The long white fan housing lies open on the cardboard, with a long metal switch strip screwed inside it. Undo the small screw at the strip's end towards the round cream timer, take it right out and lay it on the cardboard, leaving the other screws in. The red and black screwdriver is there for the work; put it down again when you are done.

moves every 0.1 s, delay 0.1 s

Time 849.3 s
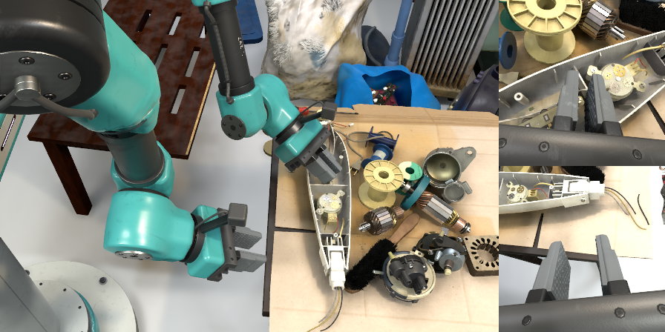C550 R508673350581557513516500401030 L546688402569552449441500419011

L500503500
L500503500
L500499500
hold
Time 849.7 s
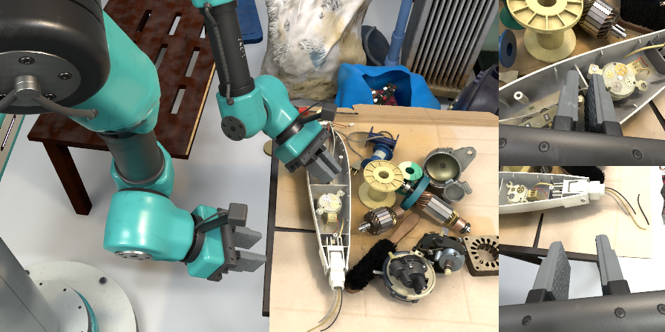C550 R508673350581557513516500401030 L546689402569552449441500419011

hold
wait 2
L500500500
hold
L500501499
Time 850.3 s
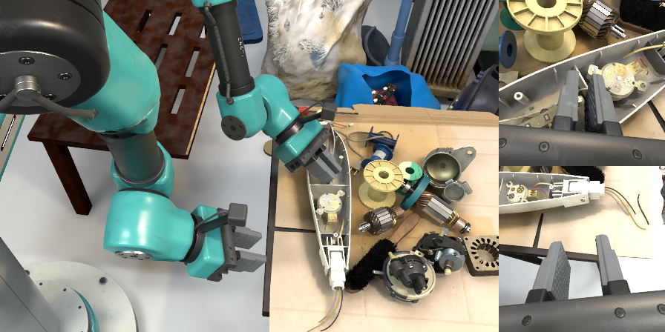C550 R508673350581557513516500401030 L546688402569552449441500419011

hold
L500501499
L501502499
hold
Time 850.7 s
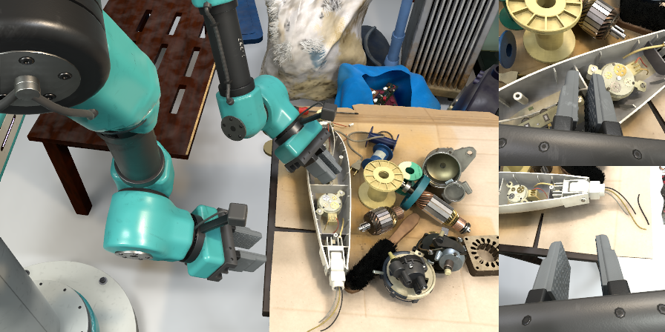C550 R508673350581557513516500401030 L546688402569552449441500419011

L500502499
hold
hold
hold
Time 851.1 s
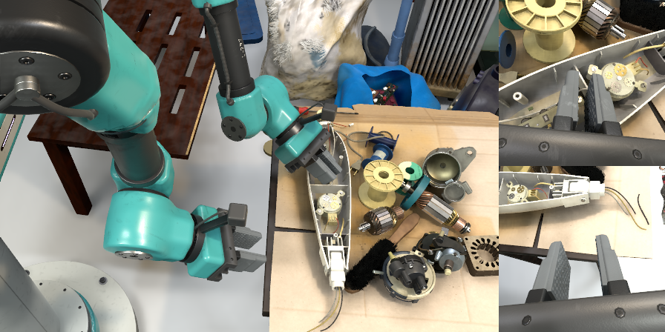C550 R508673350581557513516500401030 L546689402569552449441500419011

L500501500500500500503
L500501500500500500503
L500501500500500500497
hold
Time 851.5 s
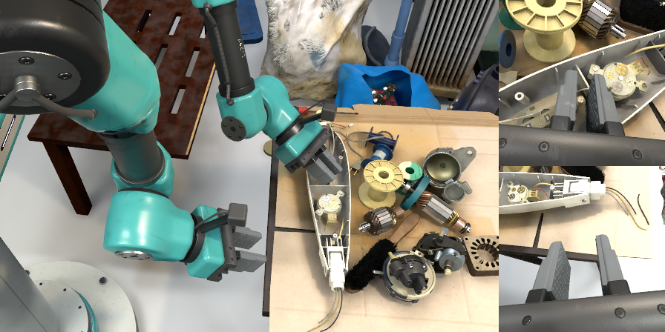C550 R508673350581557513516500401030 L546689402569552449441500419013

L500501500
L500501500500500500497
hold
L500501500
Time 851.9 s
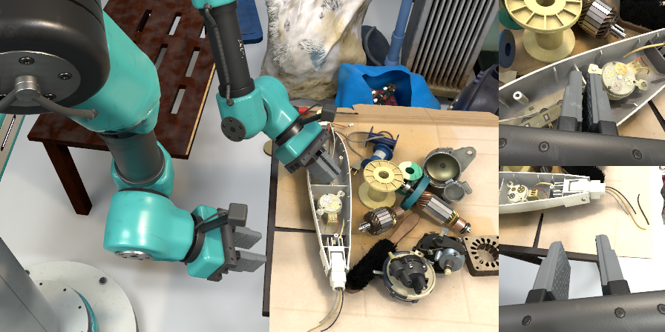C550 R508673350581557513516500401030 L546689402569552449441500419005

hold
hold
L500500500500500500506
hold
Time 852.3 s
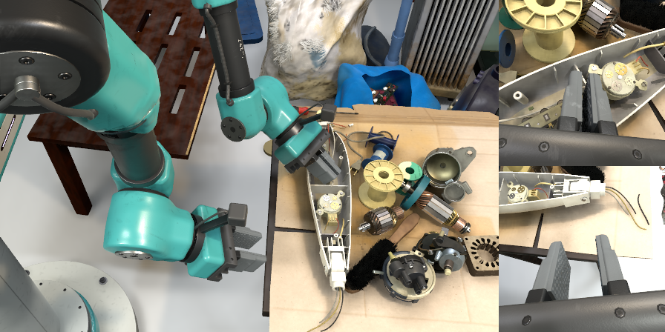C550 R508673350581557513516500401030 L546689402569551449441500419005

L500499500
L500497500
L500496500
L500496500
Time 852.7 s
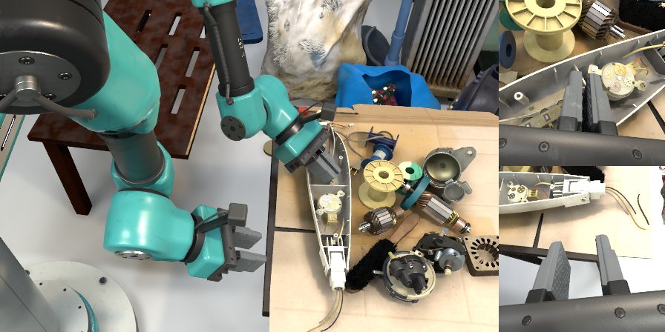C550 R508673350581557513516500401030 L546688402569551449441500419005

L500497500
hold
hold
L500494500
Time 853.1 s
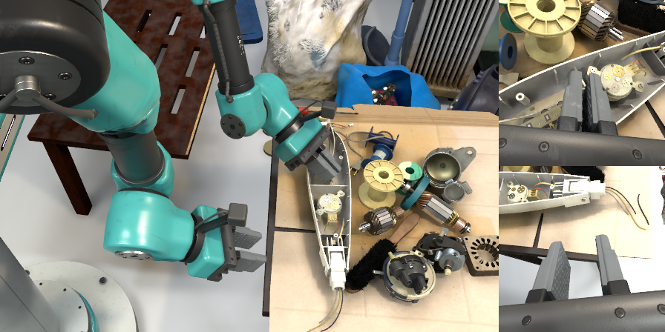C550 R508673350581557513516500401030 L546687402569552449441500419005

L498487499
L495483498500500501500
L491482496501499503500
L485489491504498505500
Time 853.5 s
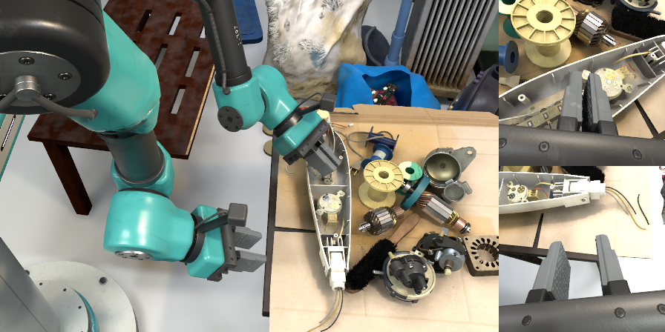C550 R508673350581557513516500401030 L544681402569552449441499419005

L480496487505497507500
L477500486506496508500
L476502486506496509500
L477504486506497509500
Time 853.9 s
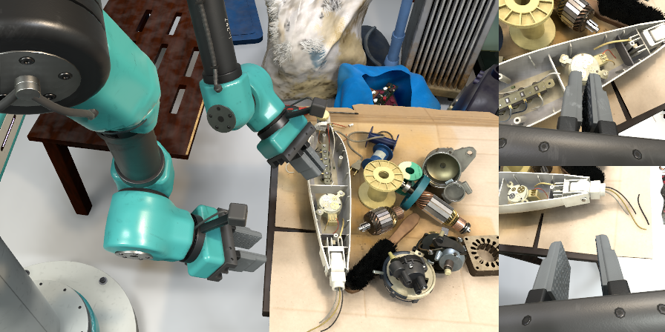C550 R508673350581557513516500401030 L535680396565563457445500416005

L480506487505497507500
L485512490504497506500
L490518493503498504500
L495523496
